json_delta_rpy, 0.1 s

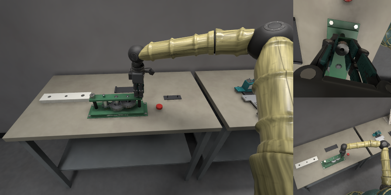R 768 -141 137, 1 0 -100, -94 33 -1, 27. Base. Head -14 40. Camera 133 -21 646, 74 -19 -65, -25 -97 0

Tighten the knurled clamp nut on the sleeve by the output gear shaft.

{"arm": {"grip": 0.36}}
